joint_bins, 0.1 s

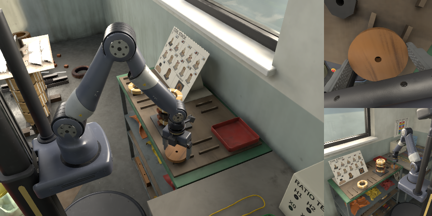R joints 17 42 102 0 36 -53, 436 -119 41, 0 0 -100, 58 -81 0, 99. Torso joints 531. Base. Camera 119 -799 881, 28 73 -62, 92 -39 -4

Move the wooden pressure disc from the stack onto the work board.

128 128 128 128 128 128 253 128 128 128 128
